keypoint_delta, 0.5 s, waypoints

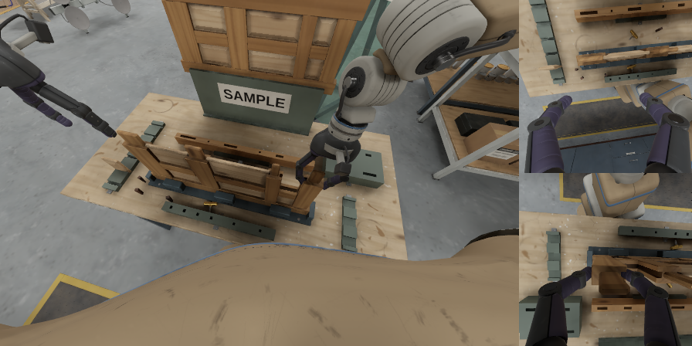R 137 386 191, -12 97 -22, -97 -7 25, 36, tips 0 -25 145, 0 28 147. L -345 251 249, 10 99 4, 95 -9 -31, 103, tips 0 60 146, 0 -60 147. Base. Camera 610, 0 87 49, 100 0 0

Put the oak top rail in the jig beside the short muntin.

R500511500485499504514501497t500518494i500467485 L500500500504499498496500501i500500500
